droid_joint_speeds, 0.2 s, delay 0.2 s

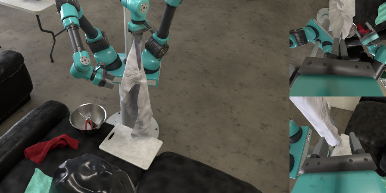R joints -15 29 101 51 60 -113, 521 -2 1083, -15 87 -47, 99 17 0, 61. L joints -38 7 97 -15 89 -97, 429 136 1307, 0 0 -100, 68 -73 0, 2. Camera 1647 305 2057, -72 -8 -69, -12 99 1

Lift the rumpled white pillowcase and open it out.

[0.00, 0.00, 0.00, 0.00, 0.00, 0.00, 0.35, 0.00, 0.00, 0.00, 0.00, 0.00, 0.00, 1.00]
